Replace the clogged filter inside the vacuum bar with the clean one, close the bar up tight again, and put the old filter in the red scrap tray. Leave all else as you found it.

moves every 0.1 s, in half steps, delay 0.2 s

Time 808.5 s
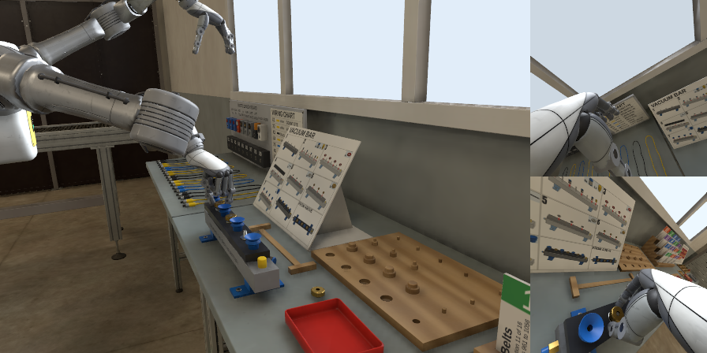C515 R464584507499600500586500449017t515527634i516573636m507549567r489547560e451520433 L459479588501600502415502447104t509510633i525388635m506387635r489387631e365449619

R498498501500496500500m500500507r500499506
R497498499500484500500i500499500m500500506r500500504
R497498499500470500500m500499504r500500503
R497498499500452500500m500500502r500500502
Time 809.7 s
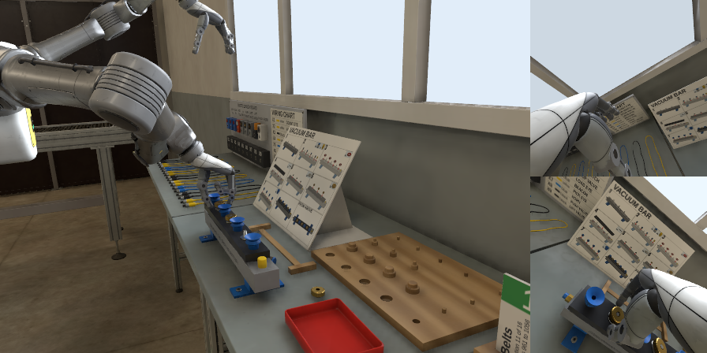C515 R463584507500600497587501550021t514524634i516577636m507547580r489544571e442502408 L459479588501600502415502447104t509510633i525388635m506387635r489387631e365450619

R498496501504428502500
R498496501503444501500
R497496502503460501500
R497496502503478501500
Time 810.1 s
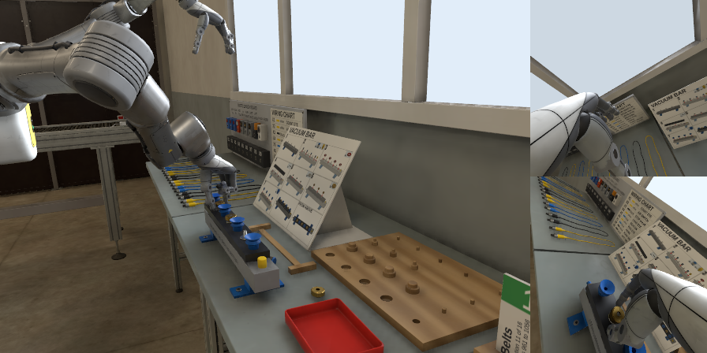C515 R463584507500600498547501588021t514524634i516577636m507547580r489544571e440493406 L459479588501600502415502447104t509510633i525388635m506387635r489387631e365450619

hold
R497498499
hold
Rt500501501i500497500
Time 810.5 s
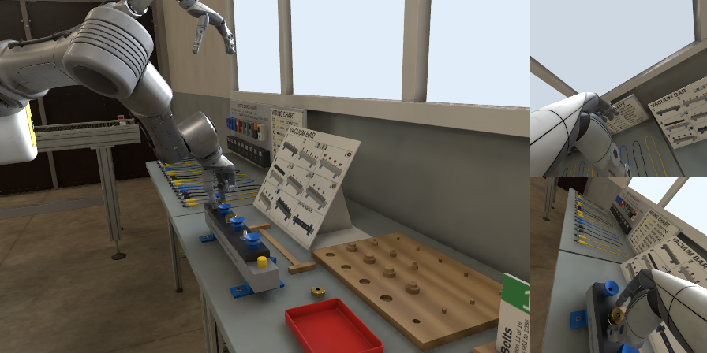C515 R463584507500600500535500594021t514524634i516577636m507547580r489544571e440491406 L459479588501600502415502447104t509510633i525388635m506387635r489387631e365450619

Rt501503501i500494500
Rt501504501
Rt501506500i500494500
Rt501506500i500494500
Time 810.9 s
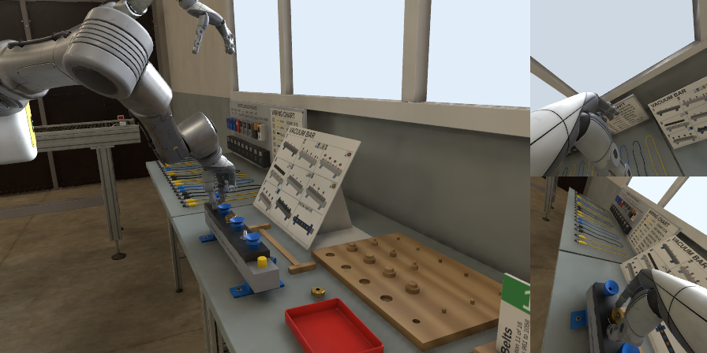C515 R463584507500600500535500594017t515527635i517572636m507547580r489544571e440491406 L459479588501600502415502447104t509510633i525388635m506387635r489387631e365450619

Rt500501500i500494500
Rt500503499i500497499
Rt501508498i501493498m500500499r500500499
Rt501513497i501490497m500500496r500500497
R497498499t501514496i501489496
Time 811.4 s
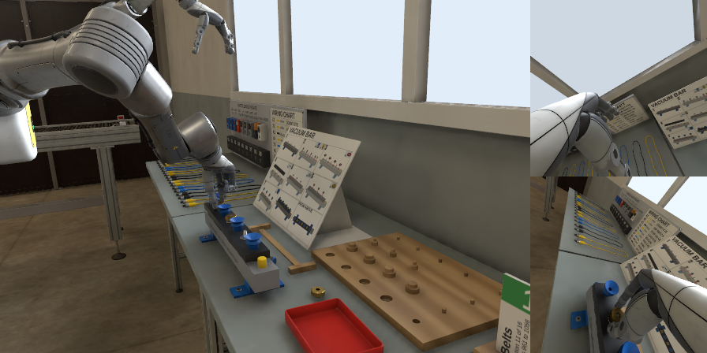C515 R463584507500600500535500594013t515528635i517568636m507547580r489544571e440491406 L459479588501600502415502447104t509510633i525388635m506387635r489387631e365450619

R497498499500504500500t501515496i502488496m500500497r500500497
R497498499500516500500t501514497m500500497r500500497
R498498501498532501500t501513497m500500497r500500497e502518503
R498498501500550500500t501513497m500500497r500500497
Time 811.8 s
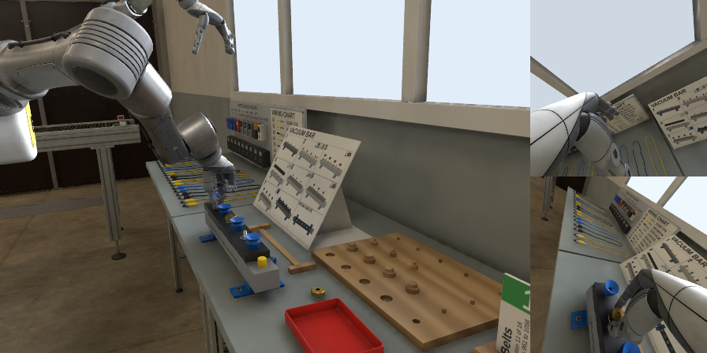C515 R463584507500600500539500592012t515530634i517568635m507548576r489544567e439492405 L459479588501600502415502447104t509510633i525388635m506387635r489387631e365450619

R497498502499564498500t501513497m500500497r500501497
R496498501499578498500t501513497m500500497r500501497
R496498501499586498500t501513497m500500497r500501497
R496498501499592498500t501513497m500500497r500501498e531556552
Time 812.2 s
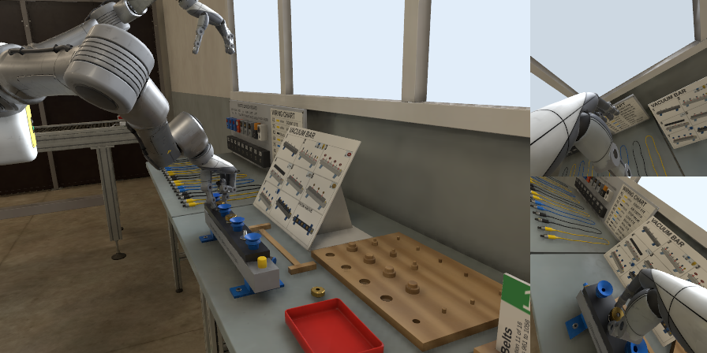C515 R463584507499600499574501567012t515530634i517569635m507548572r489544563e440500406 L459479588501600502415502447104t509510633i525388635m506387635r489387631e365450619

R497498502499596498500t501512497m500501497r500501498
R497498502499594498500t501512497r500502499
R494498502497590499500t501512497e534556584
R494498502497582499500t501512497
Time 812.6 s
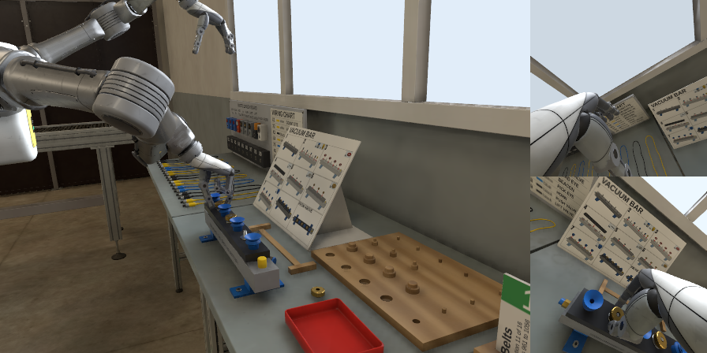C515 R464584507499600501600501507012t515530634i517569635m507549568r489546560e446511417 L459479588501600502415502447104t509510633i525388635m506387635r489387631e365450619

R494498502496572501500t501512497
R494498502496556501500t501512497
R495498503497540499500t501512497e512520543
R497498502498520501500t500511497
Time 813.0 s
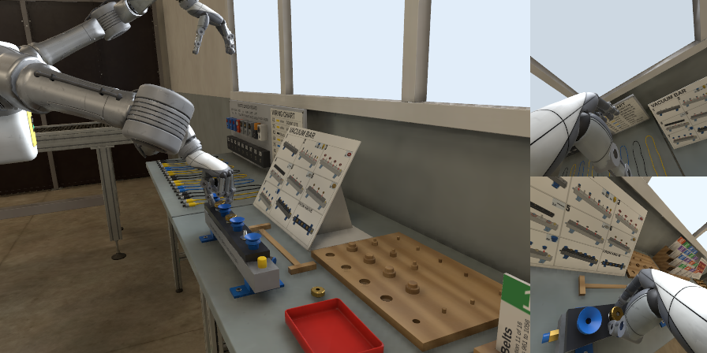C515 R464584507499600501590501457012t515531634i517569636m507549568r489547560e450520430 L460479588501600502415502447104t509510633i525388635m506387635r489387631e365449619

R494498502498506501500t500511497
Rt500511497
Rt500511497
Rt500508498i501490498
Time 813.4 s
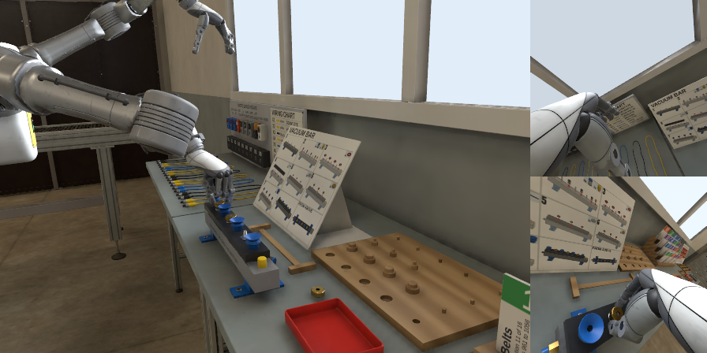C515 R464584507500600500586500449012t515531634i517570636m507549568r489547560e451521432 L459479588501600502415502447104t509510633i525388635m506387635r489387631e365450619

Rt500502500i500497500
Rt500499500i500501500
hold
Rt500499500i500500499
Rt500498500
Rt499496500i500502500
Rt499495500i500505500m500499504r500498503
Ri500505500m500498507r500499505
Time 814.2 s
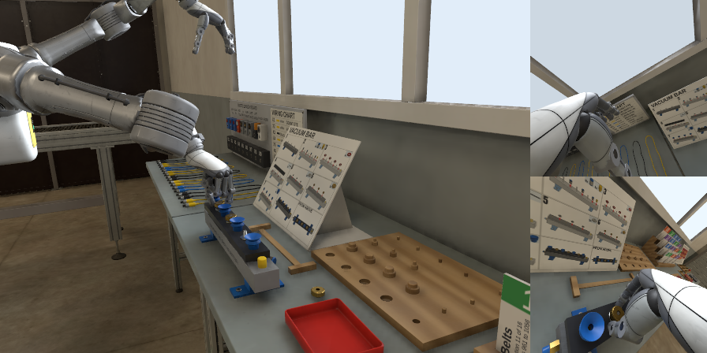C515 R464584507499600500586501449016t515529634i517573636m507549568r489547560e451521433 L459479588501600502415502447104t509510633i525388635m506387635r489387631e365450619

Ri500503500m500498508r500499506
Ri500500499m500500507r500499506
Ri500499500m500500505r500499505
R498498501500498500500r500498504
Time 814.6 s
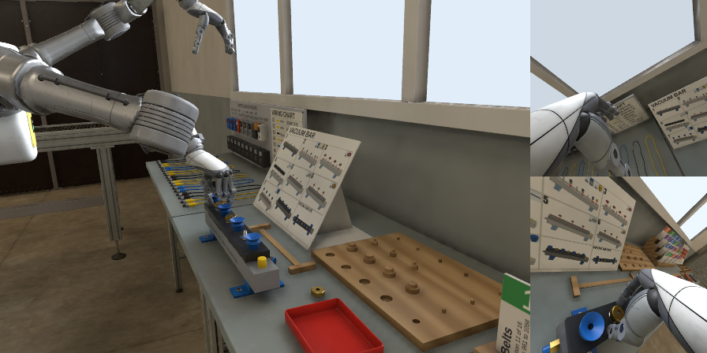C515 R463584507499600500586501449021t514525634i517577635m507547576r489545567e451521433 L459479588501600502415502447104t509510633i525388635m506387635r489387631e365450619

R498498501500486500500m500500502
R497498499500470500500
R497496499500450500500
R499496498500434500500
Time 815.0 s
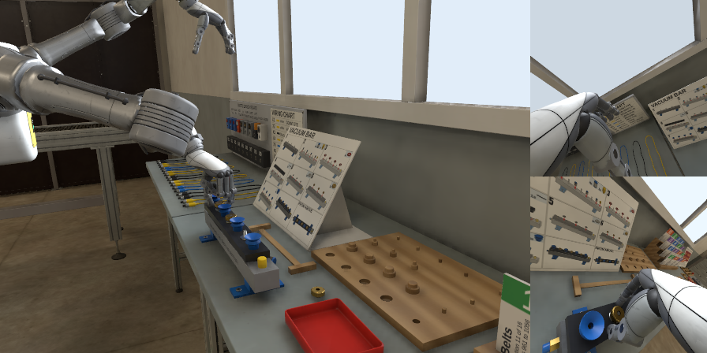C515 R464584507499600500591501458021t514525634i517577636m507547580r489543571e450519430 L459479588501600502415502447104t509510633i525388635m506387635r489387631e365450619

R497498499502422499500e479454434
R497498499502414499500
R497496499503406501500
R497496499503402501500
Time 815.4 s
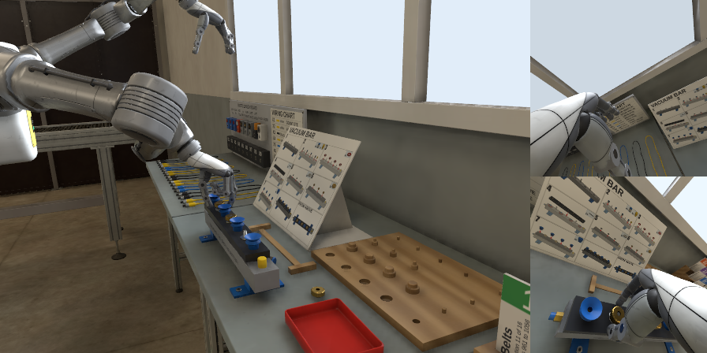C515 R464584507500600498600501509021t514525634i517577636m507547580r489543571e446511418 L459479588501600502415502447104t509510633i525388635m506387635r489387631e365449619

R496496498503404501500e469438444
R499496498503410501500
R500496500503418501500
R498498501504428502500
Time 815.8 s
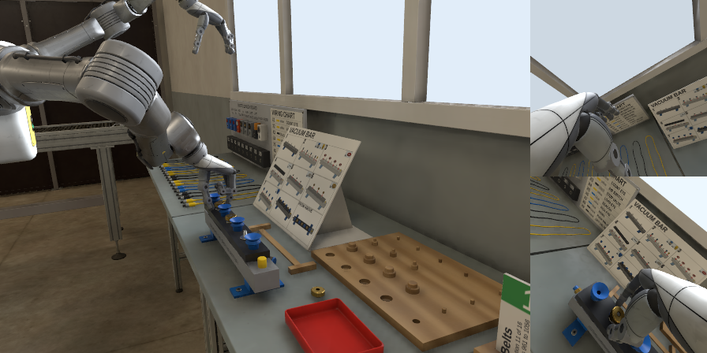C515 R463584507500600498572501569021t514525634i517577636m507547580r489543571e440499407 L459478588501600502415502447104t509510633i525388635m506387635r489387631e365449619

R498496501504444502500
R497496499503460501500
R496496501501478502500
hold
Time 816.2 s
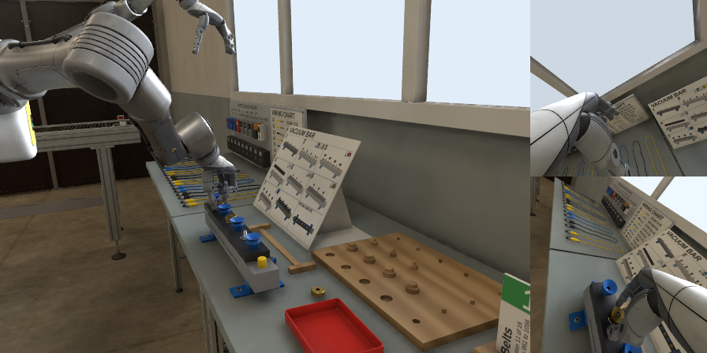C515 R463584507500600499538501592021t514525634i517577636m507547580r489543571e440492406 L459479588501600502415502447104t509510633i525388635m506387635r489387631e365449619

R498498501500500500500
hold
hold
Rt501503500i500497500
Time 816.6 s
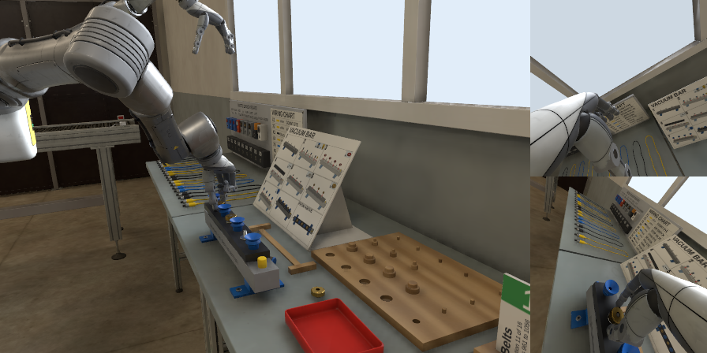C515 R463584507500600499535501594021t514525634i517577636m507547580r489543571e440491406 L459479588501600502415502447104t509510633i525388635m506387635r489387631e365449619

Rt501505500i500494500
Rt501505500
Rt500501500i500494500
Ri500494500
Rt500499500i500494500
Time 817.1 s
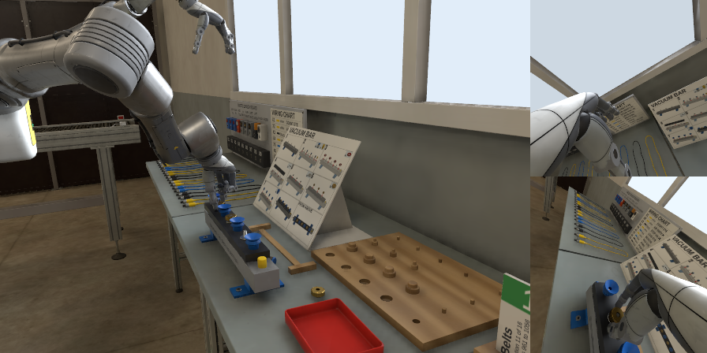C515 R463584507500600499535501594015t515528635i517571636m507547580r489543571e440491406 L459479588501600502415502447104t509510633i525388635m506387635r489387631e365449619

R496498501500504500500t500504499i500497499
R496498501500516500500t501509498i501494498m500500499r500500499
R496500498500530500500t501514497i501490497m500500496r500500497
R496498498500548500500t501513497i502488496
